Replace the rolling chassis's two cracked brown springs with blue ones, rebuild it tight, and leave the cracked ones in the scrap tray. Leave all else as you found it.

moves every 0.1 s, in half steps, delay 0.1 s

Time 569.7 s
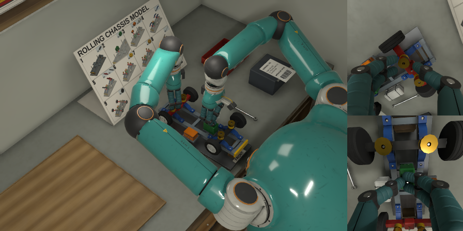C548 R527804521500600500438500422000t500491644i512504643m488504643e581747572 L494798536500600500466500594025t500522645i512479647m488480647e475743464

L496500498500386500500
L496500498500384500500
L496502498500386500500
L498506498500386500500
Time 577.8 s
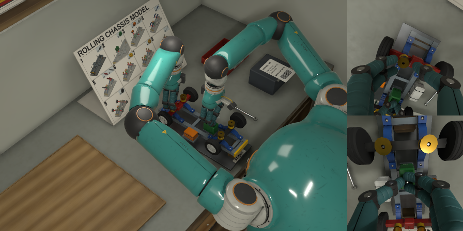C548 R527804520500600500438500422000t500491644i512505644m488505644e581747572 L494798537500600500519500598025t500521645i512479647m488480647e474744465

L496502500500384500500e504484498
L496504498500384500500e502488496
L496500498500386500500e502484496
L496500498500386500500
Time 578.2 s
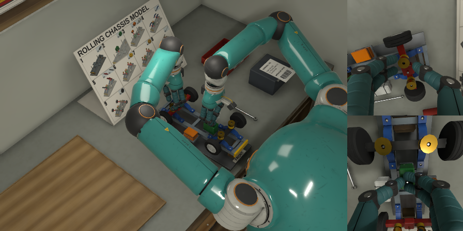C548 R527804520500600500438500422000t500491644i512505644m488505644e581747572 L494799536500600500438500578025t500521645i512479647m488480647e475741464

L498504498500386500500
L498504498500384500500
L498506498500390500500
L498506498500410500500
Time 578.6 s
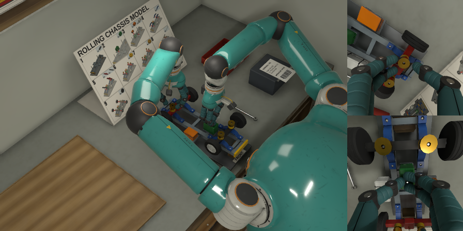C548 R527804520500600500438500422000t500491644i512505644m488505644e581747572 L494799536500600500400500505025t500521645i512479647m488480647e476738464

L498506498500434500500
L498510500500464498500
L500514500
L500512500
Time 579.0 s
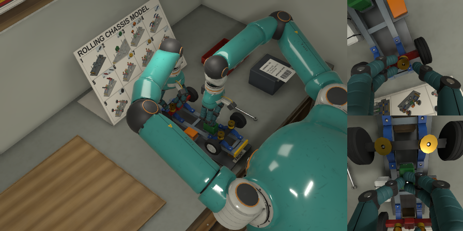C548 R527804520500600500438500422000t500491644i512505644m488505644e581747572 L494800536500600500410500456025t500521645i512479647m488480647e476737463

hold
hold
hold
Lt500496501i500506500m500505500
hold
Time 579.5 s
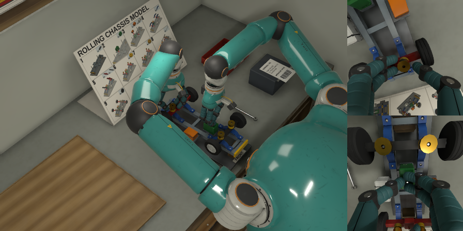C548 R527804520500600500438500422000t500491644i512505644m488505644e581747572 L494802536501600500411500455025t500521645i512479647m488480647e476737463

Lt500495500i500506500m500505500
Lt500494500i500506500m500505500
Lt500494500i500501500m500501500
Lt500490496i500509496m500508497
Lt500481490i500517492m500516493
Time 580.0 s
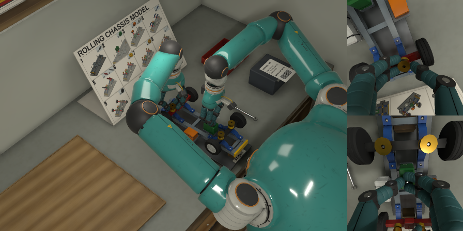C548 R527804520500600500438500422000t500491644i512505644m488505644e581747572 L494802536501600500410500455015t500516647i512484648m488484647e476737463

Lt500474485i500523489m500522490
hold
Lt500474486i500522490m500521490
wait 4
L498498502
hold
hold
L498498502500522502500
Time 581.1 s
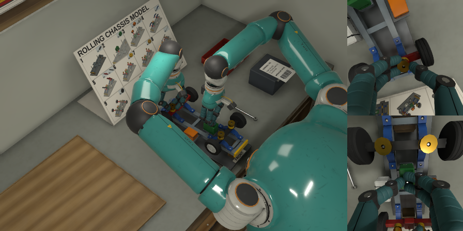C548 R527804520500600500438500422000t500491644i512505644m488505644e581747572 L494802536501600500410500455011t500514645i512486646m488486646e476737463

L498498502500548500500
L498498502500574500500
L498498504502594500500
L498498504502606500500
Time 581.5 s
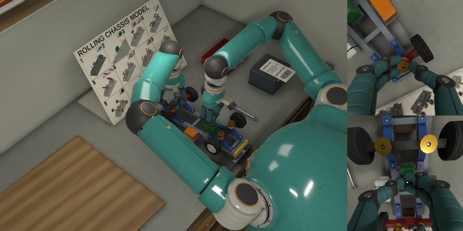C548 R527804520500600500438500422000t500491644i512505644m488505644e581747572 L494802536500600499401500486011t500514645i512487646m488485646e476739464

L498498504500608500500e498508502
L500498504500608500500e502506504
L500498504500606500500
L500498504500606500500
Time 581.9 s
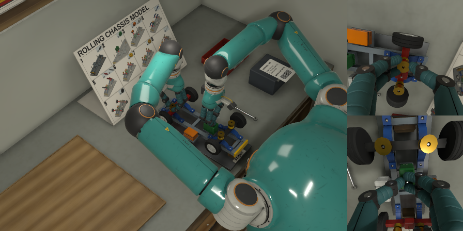C548 R527804520500600500438500422000t500491644i512505644m488505644e581747572 L494802536500600500420500560011t500514645i512487646m488485646e475741464

L502498502500606500500
L502498502500606500500
L502498502500606500500
L502498500502608500500
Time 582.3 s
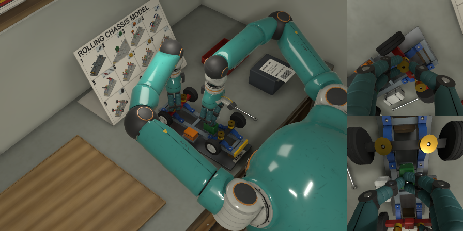C548 R527804520500600500438500422000t500491644i512505644m488505644e581747572 L494802536500600499487501599011t500514645i512487646m488485646e474744465

L502498500502606500500
L502498500500606500500
L502498498498608500500e500504500
L502498498500606500500e500502500
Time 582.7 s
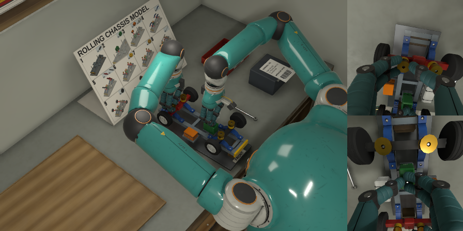C548 R527804520500600500438500422000t500491644i512505644m488505644e581747572 L495802537499600500562500579011t500514645i512487646m488485646e473747465

L500498498500606498500e498504498
L500498498500606498500
L498496496500606500500
L498498496500606500500
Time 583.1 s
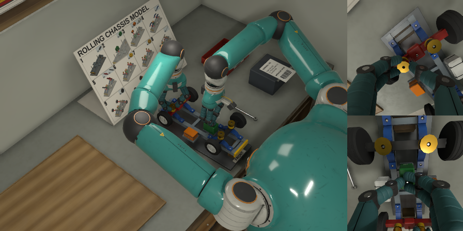C548 R527804520500600500438500422000t500491644i512505644m488505644e581747572 L495802536500600500599500511011t500514645i512487646m488485646e473748465

L498498496500606500500
L498498496500606500500
L496498498500606500500
L496498498500606500500
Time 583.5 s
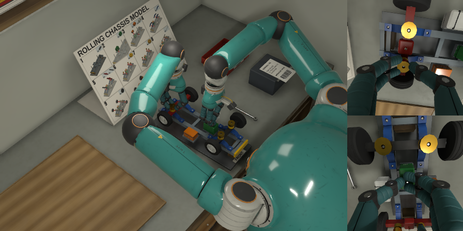C548 R527804520500600500438500422000t500491644i512505644m488505644e581747572 L495802536500600501577500436011t500514645i512487646m488485646e472751464

L496498498500602500500
L496498500500584500500i500520491m500522490
L496498500500560500500
L496498500500534500500
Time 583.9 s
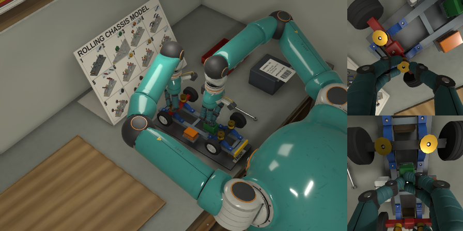C548 R527804520500600500438500422000t500491644i512505644m488505644e581747572 L495802535500600500516500401011t500514645i512487646m488485646e472753464

hold
hold
hold
Lt500486494i500510496m500511496
L496494500t500501500i500501500m500501500
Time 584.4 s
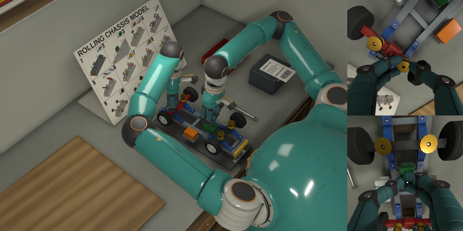C548 R527804520500600500438500422000t500491644i512505644m488505644e581747572 L494802535500600500500500400011t500514645i512487646m488485646e472753464

L496488500500494500500t500502500i500499500m500499500
L496482500500488500500t500502500i500498500m500498500
L498482500500470500500t500503499i500497499m500497499
L500490500500448500500t500504500i500495500m500496500
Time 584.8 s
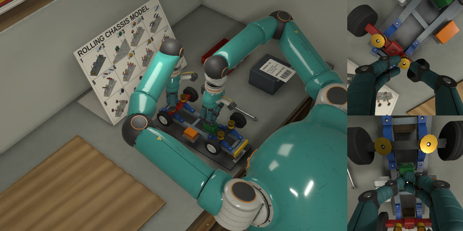C548 R527804520500600500438500422000t500491644i512505644m488505644e581747572 L494799535500600501507501400016t500517645i512485647m488484647e472752464

L500496502498420500500t500504500i500495500m500496500
L500500502500398500500e504486502
L502502502500388500500e502484498
L500500500500386500500t500501500
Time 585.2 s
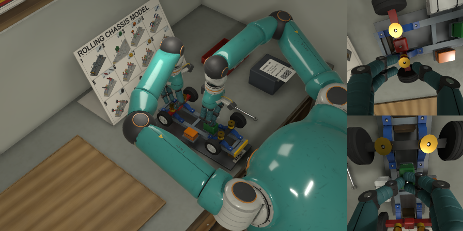C548 R527804520500600500438500422000t500491644i512505644m488505644e581747572 L495798536500600500565501424024t500521645i512480647m488480646e473749465

L500502502500386498500
Rt500501500 L500498504502386500500
L500502502500386500500
L498500502500386500500
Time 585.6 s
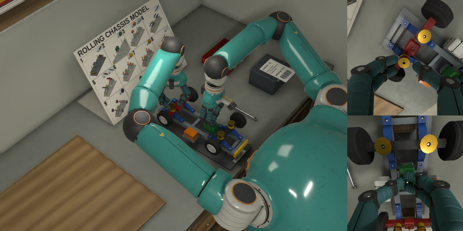C548 R527804520500600500438500422000t500491644i512505644m488505644e581747572 L495798536500600500600500499025t500522645i512479647m488479646e473747464

L496502504500384500500
Ri500503502m500503502 L496502502500386500500
L496500502500386500500e506484500
L496500502500384500500e506482498
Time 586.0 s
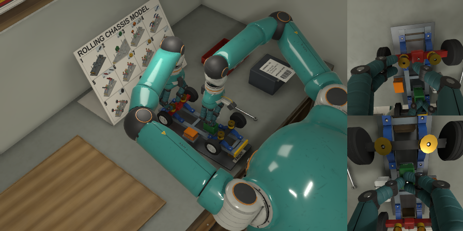C548 R527804520500600500438500422000t500491644i512505644m488505644e581747572 L495798536499600500566500575025t500522645i512479647m488479646e474745465

L498500502500386500500e504484496
L498504498500386500500e502490498
Rt500501500i500504502m500504502 L496500498500384500500e502488496
L494496502502386500500e504482496
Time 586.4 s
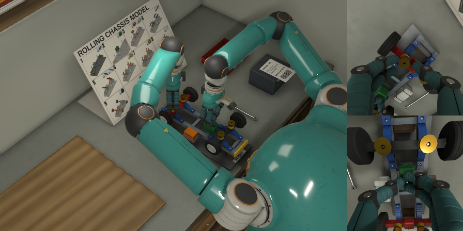C548 R527804520500600500438500422000t500491644i512505644m488505644e581747572 L494798536499600500487500599025t500522645i512479647m488479646e475742465

L494504500500386498500
L496502498500386500500
L496502498500384500500
L498502498500386500500
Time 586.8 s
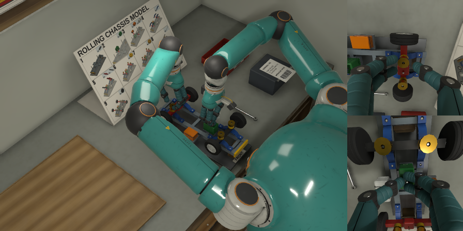C548 R527804520500600500438500422000t500491644i512505644m488505644e581747572 L494798536500600500416500555025t500522645i512479647m488479646e476739464

L498504498500386500500
L498508498500390500500
L498508498500410498500e506484498
L498506498500436500500e506486498
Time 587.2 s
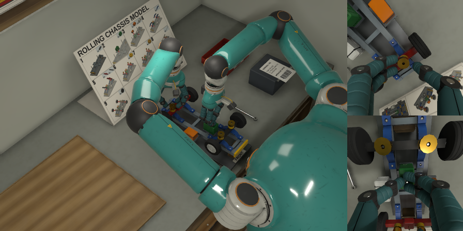C548 R527804520500600500438500422000t500491644i512505644m488505644e581747572 L494799536500600500403500476025t500522645i512479647m488479646e476737463

L500510500500464500500
L500512502
hold
hold
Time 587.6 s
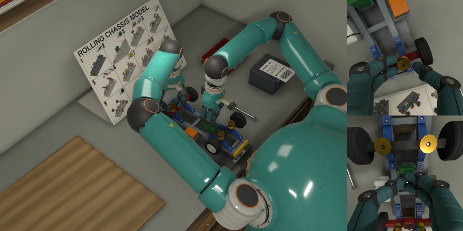C548 R527804520500600500438500422000t500491644i512505644m488505644e581748572 L494801536500600500411500455025t500522645i512479647m488479646e477735463

hold
hold
L498502500
L498504500
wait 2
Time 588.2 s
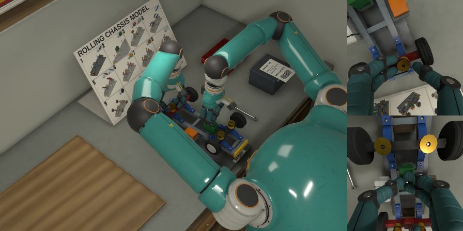C548 R527804520500600500438500422000t500491644i512505644m488505644e581748572 L494802536500600500411500455025t500522645i512479647m488479646e477736463

hold
Lt500495500i500505500m500505500
hold
Li500505500
Lt500495500i500501500m500505500
Lm500505500
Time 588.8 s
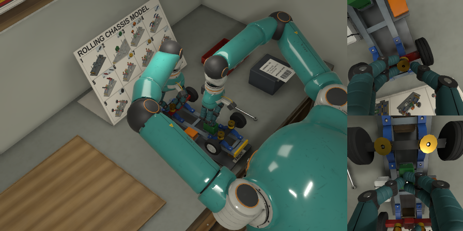C548 R527804520500600500438500422000t500491644i512505644m488505644e581748572 L494802536500600500410500455018t500517645i512482647m488483647e477736463

Lt500499500i500502499m500501500
Lt500490496i500511497m500508497
Lt500481490i500518493m500515493
Lt500474486i500523490m500521490
Li500521491
Lt500480490i500517493m500516493
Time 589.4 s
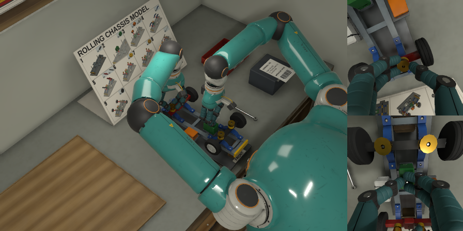C548 R527804520500600500438500422000t500491644i512505644m488505644e581748572 L494802536500600500410500455012t500514645i512485646m488486646e477736463

Lt500483492i500514494m500515494
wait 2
L498500502500522500500
L498500502500548500500t500480490i500517493m500517493
L498500502500574500500t500481491i500516494m500516494
L498500504500594500500t500482492i500514495m500515494
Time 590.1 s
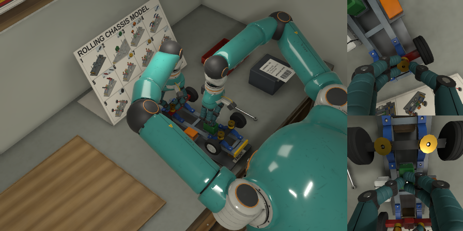C548 R527804520500600500438500422000t500491644i512505644m488505644e581748572 L494802536500600500404500471012t500514645i512485646m488486646e476737463

L498500504500604500500
L498500504500606500500t500481491i500516494m500516493
L500500502500606500500t500479489i500518492m500518492
L500500502500608500500t500476488i500520491m500520491
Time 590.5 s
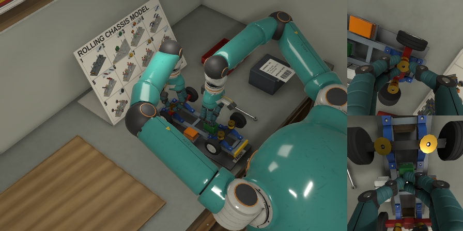C548 R527804520500600500438500422000t500491644i512505644m488505644e581748572 L494802536500600500410500543012t500514645i512485647m488485646e475740464

L500500502500606500500t500475487i500521491m500521491e500506504
L500500502500606500500i500520491m500521490
L502500502500606500500
L502502500500606500500
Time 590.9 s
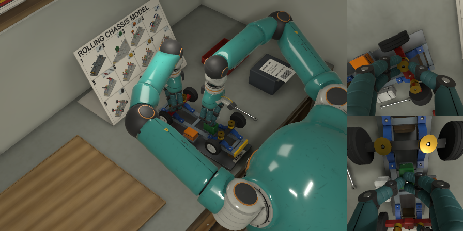C548 R527804520500600500438500422000t500491644i512505644m488505644e581747572 L494802537500600499468500595011t500514645i512486646m488485646e475743465

L502500500500606500500
L500500500500608500500
L500500498500606500500
L500500498500606500500
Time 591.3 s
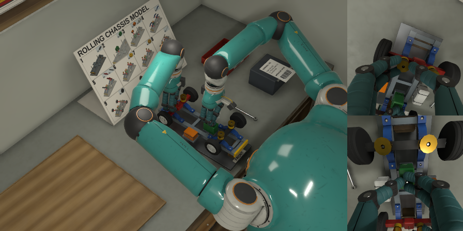C548 R527804520500600500438500422000t500491644i512505644m488505644e581747572 L495802537499600500545501589011t500514645i512486646m488486646e474746465

L498500498500608498500
L498500498500606498500e498504498
L498500498500606500500
L498500498500606500500
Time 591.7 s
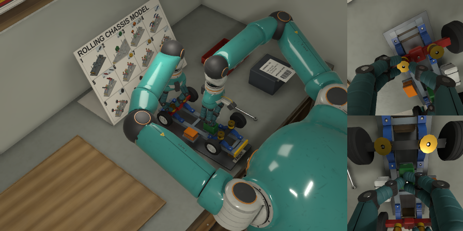C548 R527804520500600500438500422000t500491644i512505644m488505644e581747572 L495802536500600500595500530011t500514645i512486646m488486646e473748465

L496500498500606500500
L496500498500606500500
L496500498500606500500
L496500498500604500500
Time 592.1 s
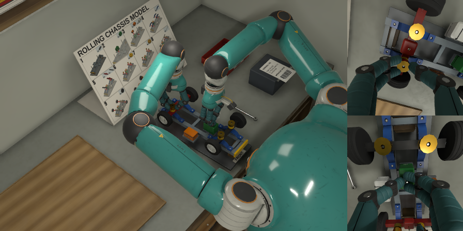C548 R527804520500600500438500422000t500491644i512505644m488505644e581747572 L495802536500600500588500453011t500514645i512486646m488486646e473750464

L496500498500606498500
L496500498500604498500
L496500500500584500500
L496500500500560500500
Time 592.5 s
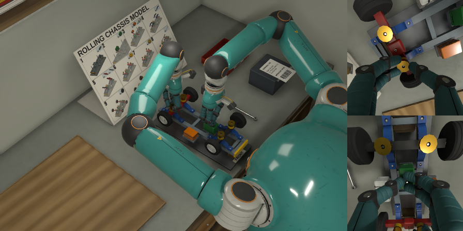C548 R527804520500600500438500422000t500491644i512505644m488505644e581747572 L495802535501600500529500404011t500514645i512486646m488486646e472752464

L496500500500534500500
hold
hold
L498500502t500481490i500514494m500516493
